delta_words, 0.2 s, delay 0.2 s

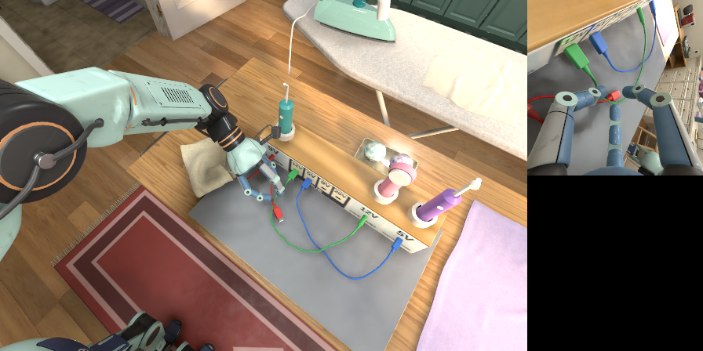R 7 589 256, 58 65 -50, -32 -39 -87, 27, tips 0 -22 147, 18 11 147, -19 11 147. Base. Camera 661, -3 89 45, 100 3 0

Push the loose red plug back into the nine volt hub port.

R right 2 down 1 near 6 tipaway 3 cw 5 tipleft 5 open 1t500500500i500500500m500500500 B500500500
